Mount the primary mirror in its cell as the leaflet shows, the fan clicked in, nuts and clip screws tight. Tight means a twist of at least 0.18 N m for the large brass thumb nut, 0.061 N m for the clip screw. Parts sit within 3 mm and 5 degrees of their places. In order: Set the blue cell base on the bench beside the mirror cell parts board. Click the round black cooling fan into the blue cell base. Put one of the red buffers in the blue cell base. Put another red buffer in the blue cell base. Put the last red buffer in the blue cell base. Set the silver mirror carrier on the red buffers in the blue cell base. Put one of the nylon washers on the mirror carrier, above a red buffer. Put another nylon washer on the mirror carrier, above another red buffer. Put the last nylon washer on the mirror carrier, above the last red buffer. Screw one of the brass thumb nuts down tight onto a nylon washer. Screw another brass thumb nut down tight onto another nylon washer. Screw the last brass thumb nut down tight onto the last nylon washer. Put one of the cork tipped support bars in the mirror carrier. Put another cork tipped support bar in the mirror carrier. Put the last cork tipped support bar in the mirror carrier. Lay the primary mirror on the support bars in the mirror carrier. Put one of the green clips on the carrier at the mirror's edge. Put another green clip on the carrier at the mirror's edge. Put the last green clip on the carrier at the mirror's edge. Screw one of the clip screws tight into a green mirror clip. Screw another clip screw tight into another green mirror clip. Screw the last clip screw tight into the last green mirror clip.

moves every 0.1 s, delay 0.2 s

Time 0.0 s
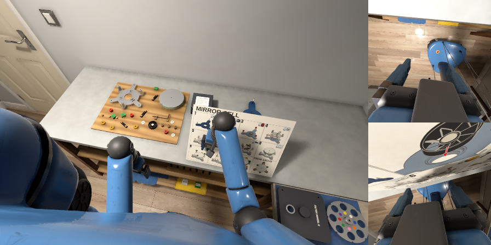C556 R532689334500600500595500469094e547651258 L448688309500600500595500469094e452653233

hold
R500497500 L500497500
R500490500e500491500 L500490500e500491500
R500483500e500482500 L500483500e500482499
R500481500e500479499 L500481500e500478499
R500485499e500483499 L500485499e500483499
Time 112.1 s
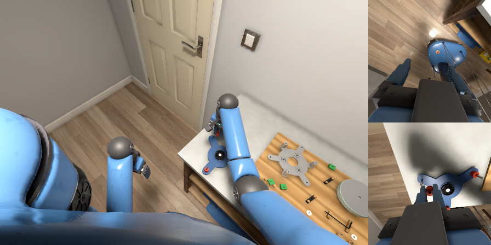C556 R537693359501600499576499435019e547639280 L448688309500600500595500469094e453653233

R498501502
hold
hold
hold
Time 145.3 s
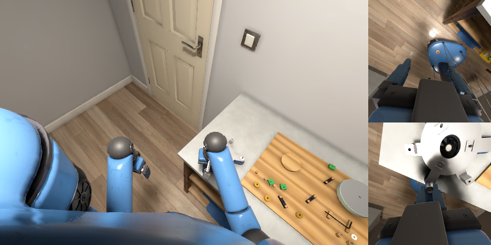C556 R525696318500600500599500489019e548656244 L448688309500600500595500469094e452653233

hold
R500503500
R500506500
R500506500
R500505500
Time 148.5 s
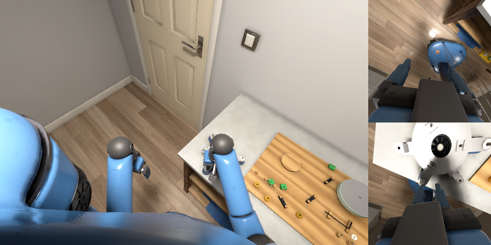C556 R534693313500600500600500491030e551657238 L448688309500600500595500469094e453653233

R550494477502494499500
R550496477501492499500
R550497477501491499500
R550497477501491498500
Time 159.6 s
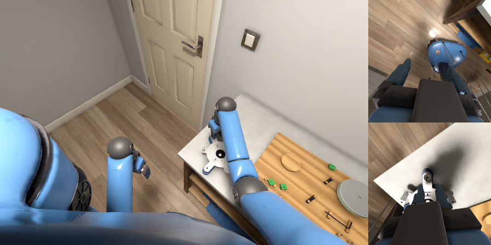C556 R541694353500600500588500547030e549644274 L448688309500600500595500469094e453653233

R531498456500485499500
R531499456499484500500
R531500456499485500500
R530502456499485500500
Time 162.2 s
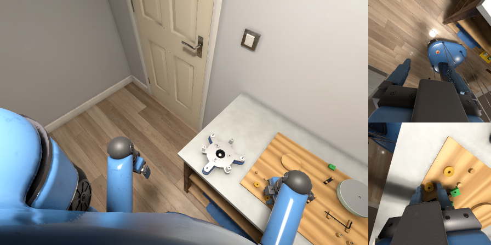C556 R588705287501600500500500600038e549657219 L448688309500600500595500469094e452653233

R501503498500470500500
R501504499500472500500
R501506500500483500500
R500508500
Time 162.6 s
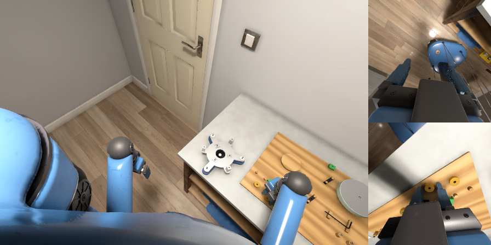C556 R589706287500600500450500587038e548657218 L448688309500600500595500469094e452653233

R500508500
R500506499500500500462
R500503500
hold
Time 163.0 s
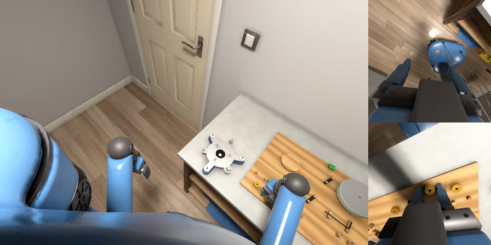C556 R589709287500600500442500581038e548657218 L448688309500600500595500469094e452653233

hold
hold
hold
hold
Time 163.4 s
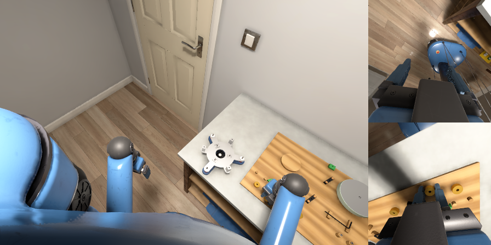C556 R589710287500600500442500581025e548657218 L448688309500600500595500469094e452653233

hold
R499492502
R496483506500499500500
R488478517500497500500
R480478528500494500500
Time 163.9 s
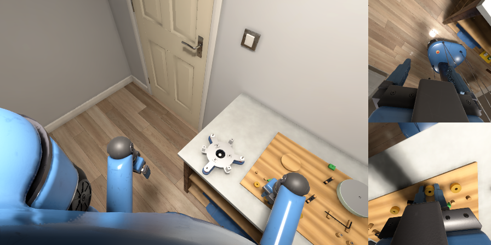C556 R588707288500600500441500581025e549657219 L448688309500600500595500469094e452653233

R475481535500490501500
R473484539500487501500
R472488541500486500500
R471490541500485500500
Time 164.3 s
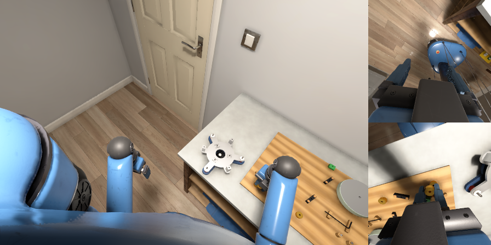C556 R579699300500600500432500574025e553657225 L448688309500600500595500469094e452653233

R471492540500485501500
R471494541500485501500
R471495541501485501500
R470496541501485501500
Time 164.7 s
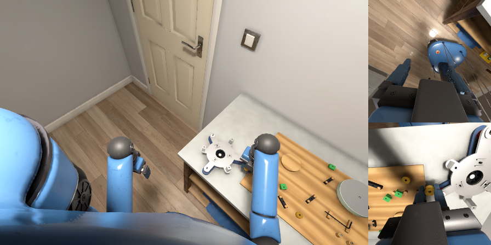C556 R567695318500600500418501557025e555656240 L448688309500600500595500469094e452653233

R470497542500485500500
R471498542500485500500
R471499541501485500500
R471500540501485501500
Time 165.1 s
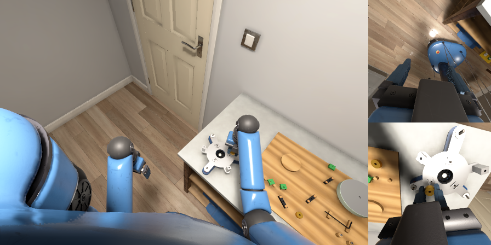C556 R552694339500600499406501533025e553651261 L448688309500600500595500469094e452653233

R472501540501486501500
R474501537501488500500
R480502529501491500500
R487502520501495500500
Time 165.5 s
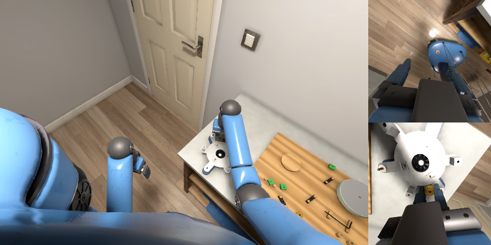C556 R539694356500600500401500513025e548642277 L448688309500600500595500469094e452653233

R493501509
R499500502500499500500
hold
hold
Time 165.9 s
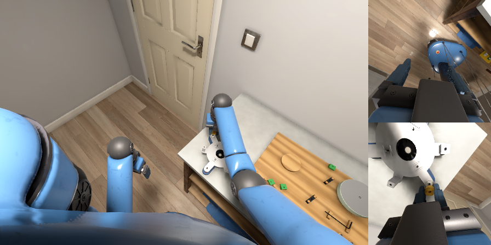C556 R535695361500600500400500507025e546638282 L448688309500600500595500469094e452653233

hold
hold
hold
R500505500
R500510500
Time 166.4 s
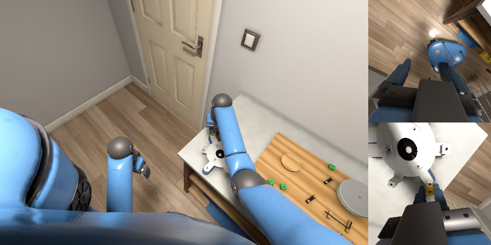C556 R536695361500600500400500507025e546638282 L448688309500600500595500469094e452653233

R500509500
R500506500
hold
hold
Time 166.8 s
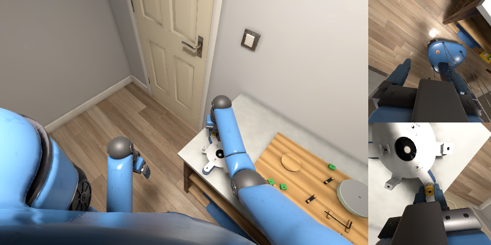C556 R536698362500600500400500507025e546638282 L448688309500600500595500469094e452653233

hold
R500502500
R500504500
R500505500
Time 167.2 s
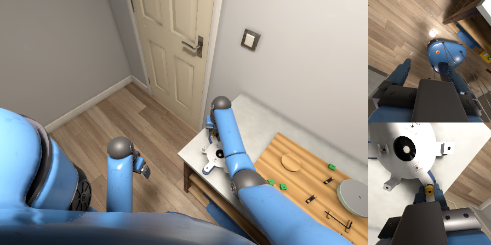C556 R536699362500600500400500507025e546638282 L448688309500600500595500469094e452653233

R500505499
R500503500
hold
hold
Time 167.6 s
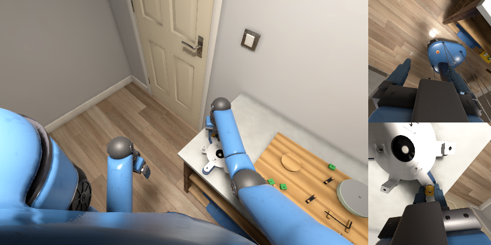C556 R536701362500600500400500507025e546638283 L448688309500600500595500469094e452653233

R500502500500523500500
R500502500500547500500
R500502500500555500500
R500502500500555500500
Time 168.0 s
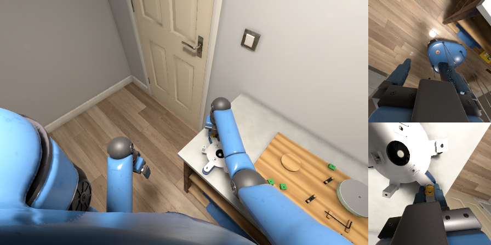C556 R536701362500600500409500541025e546638283 L448688309500600500595500469094e452653233

R500501500501555500500
R500501500501555500500
R500501500500555500500
R500501500500555500500
